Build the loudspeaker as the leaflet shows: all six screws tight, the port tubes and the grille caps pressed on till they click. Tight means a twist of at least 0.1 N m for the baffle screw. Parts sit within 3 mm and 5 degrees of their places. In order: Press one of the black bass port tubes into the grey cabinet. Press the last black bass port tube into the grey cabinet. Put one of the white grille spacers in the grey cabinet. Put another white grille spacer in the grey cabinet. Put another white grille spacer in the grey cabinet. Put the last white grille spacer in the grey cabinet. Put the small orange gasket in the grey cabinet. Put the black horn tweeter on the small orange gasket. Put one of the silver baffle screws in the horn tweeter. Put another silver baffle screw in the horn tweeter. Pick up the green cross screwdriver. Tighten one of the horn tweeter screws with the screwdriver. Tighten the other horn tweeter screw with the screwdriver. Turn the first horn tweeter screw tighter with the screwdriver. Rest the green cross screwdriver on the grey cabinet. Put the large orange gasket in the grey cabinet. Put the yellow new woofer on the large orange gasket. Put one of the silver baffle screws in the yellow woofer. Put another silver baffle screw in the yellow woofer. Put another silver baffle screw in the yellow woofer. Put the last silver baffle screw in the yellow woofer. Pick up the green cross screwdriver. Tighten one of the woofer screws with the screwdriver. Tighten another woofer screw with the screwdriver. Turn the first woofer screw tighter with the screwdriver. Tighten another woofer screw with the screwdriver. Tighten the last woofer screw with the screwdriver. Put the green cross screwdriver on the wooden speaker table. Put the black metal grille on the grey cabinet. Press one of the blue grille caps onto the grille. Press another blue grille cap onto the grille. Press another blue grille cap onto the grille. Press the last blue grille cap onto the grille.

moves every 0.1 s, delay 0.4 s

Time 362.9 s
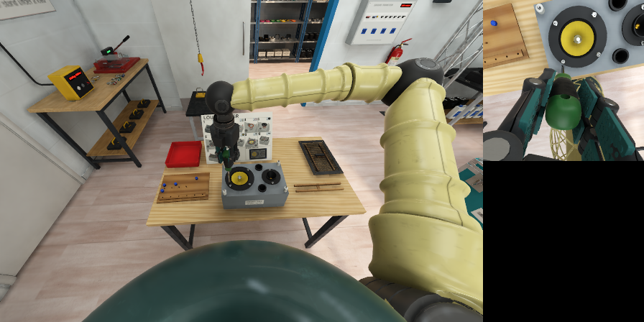C548 R489610355500600500595500468031e609544358 E495548

R499497498500447500500e499508502
R499497497500447500500e497511503
R499497497500446500500e498511503
R499497497500446500500e500508502
R499497497500447500500e499509502
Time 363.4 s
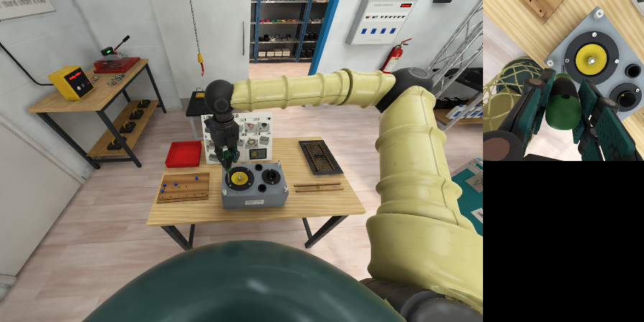C548 R489609353500600500584500554031e609550359 E495548

R500497497500447500500e498510502
R500497498500446500500e499510502
R499499498500446500500e498508502
R499500497500446500500e499509502
R499500497500447500500e499510502
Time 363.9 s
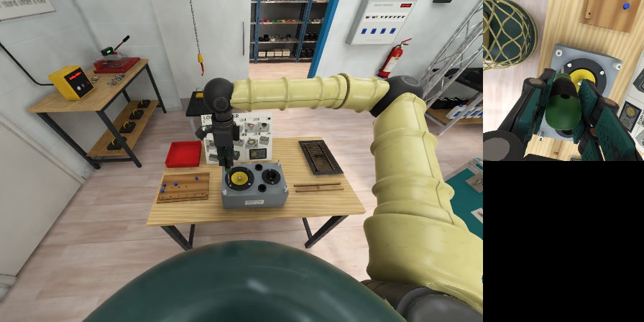C548 R488607352500600500491500600031e609555360 E495548

R500502497500447500500e498513502
R500503498500446500500e498513502
R499505498499446500500e498512502
R499505497499447500500e497513502
R499505497500447500500e497513502
